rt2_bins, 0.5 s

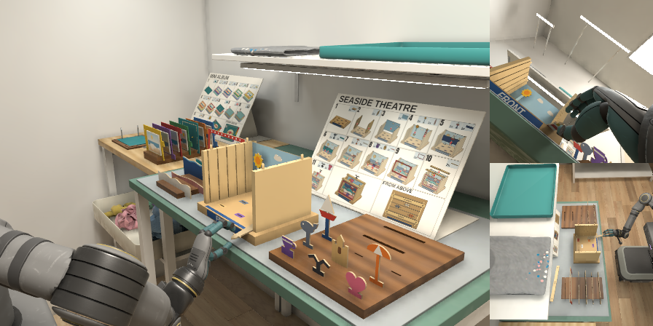R 530 22 37, 97 22 -10, 9 2 100, 26, tips 12 20 105, 18 59 105, 3 59 105. Base. Camera 99 -663 445, 55 78 -29, 81 -58 -2

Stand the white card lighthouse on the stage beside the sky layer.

0 138 130 128 128 128 128 174 128 128 128 128 128 128 128 128 128 128 128 128
